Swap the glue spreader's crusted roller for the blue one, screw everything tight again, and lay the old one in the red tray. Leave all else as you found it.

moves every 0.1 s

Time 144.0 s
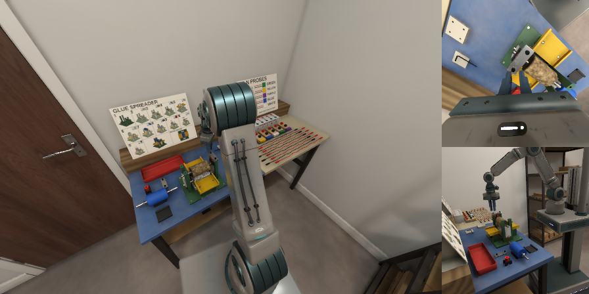C542 R487638396499600500470500405015e507538321

R504502501
hold
R500499500500500500500
R500499500
hold
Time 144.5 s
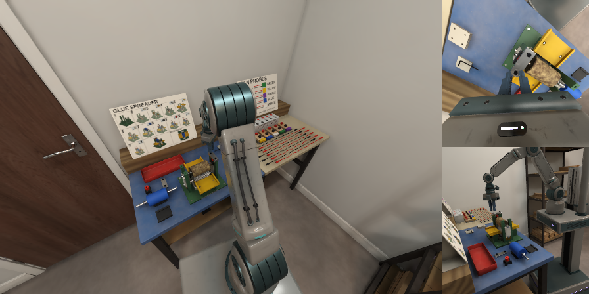C542 R488638397500600500467500406015e507538322

hold
hold
R498505500
R497510500
R498511500
R500508500
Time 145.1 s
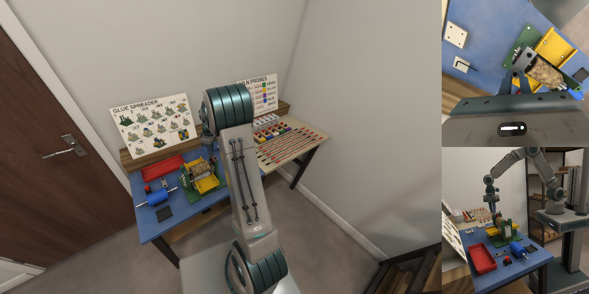C542 R487642397500600500467500406015e506539323

R500505500
R500502500501500500485
hold
hold
hold
R500499499499496500500
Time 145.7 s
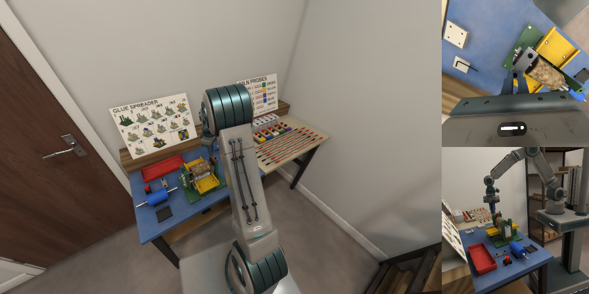C542 R487643397500600501467501406009e506539323

R500499499499475500500
R500499499500453500500e515498504
R500499499500441500500
R500499499499439500500
R500499499499439499500
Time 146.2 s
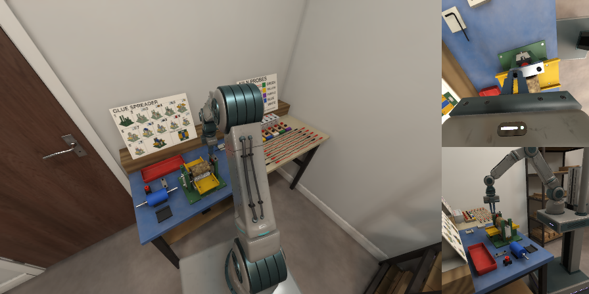C542 R487643397500600500545500411008e512539325

R500499499500439499500
R500499499500439500500
R500499499499439500500
R500499499499439499500
R500499499500440499500
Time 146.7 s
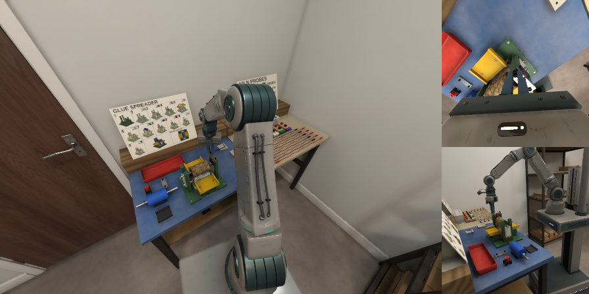C542 R487643397500600500600500502008e519540327

R500499499500440500500e517503505
R500499499500439500500
R500499499500439499500
R500499499500439499500
R500499499500440499500
